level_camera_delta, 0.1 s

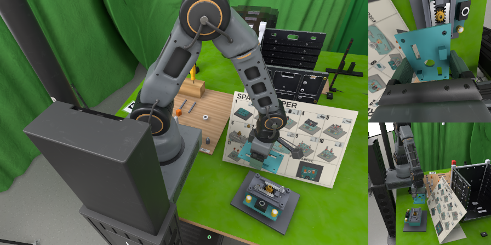R 208 654 475, 0 100 1, -55 1 -83, 80. Base. Camera 851, -5 71 70, 100 7 0

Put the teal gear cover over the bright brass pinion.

R519531457499502500490 B500500500
